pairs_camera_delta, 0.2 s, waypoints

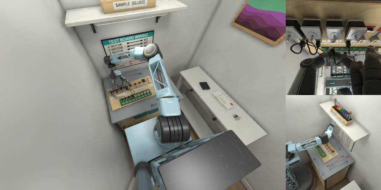R -235 -88 1004, 31 90 31, 91 -37 16, 0, tips 0 -14 175, 30 107 171, 0 10 176, -30 95 176. Base. Camera 899, 0 -54 -84

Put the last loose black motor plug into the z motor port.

position x=-1 y=+1 z=+2 rotation rx=+0.6 ry=+3.1 rz=-5.5 grip=-1 thumb thumb_x=+0 thumb_y=+6 thumb_z=-2 index index_x=+0 index_y=+0 index_z=+0 middle middle_x=+0 middle_y=-9 middle_z=-3 ring ring_x=+0 ring_y=-1 ring_z=+0 | base forward=+0 left=+0 turn_left=+0.0
